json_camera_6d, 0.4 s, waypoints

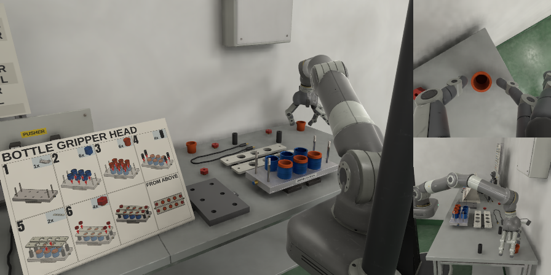R 465 -77 1500, 6 80 59, 100 0 -9, 63, tips 0 -44 175, 30 124 157, 0 42 178, -30 124 157. Base. Camera 524, -4 -93 -36
{"arm": {"position": [0.465, -0.077, 1.500], "rotation": [0.071, -0.598, 0.799, 0.996, -0.003, -0.091], "gripper": 0.063, "thumb": [0.000, -0.044, 0.175], "index": [0.030, 0.124, 0.157], "middle": [0.000, 0.042, 0.178], "ring": [-0.030, 0.124, 0.157]}, "base": [0.000, 0.000, 0.000]}

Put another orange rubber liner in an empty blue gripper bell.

{"arm": {"position": [0.465, -0.076, 1.501], "rotation": [0.072, -0.599, 0.798, 0.996, -0.003, -0.092], "gripper": 0.053, "thumb": [0.000, -0.039, 0.175], "index": [0.030, 0.124, 0.157], "middle": [0.000, 0.037, 0.178], "ring": [-0.030, 0.124, 0.157]}, "base": [0.000, 0.000, 0.000]}
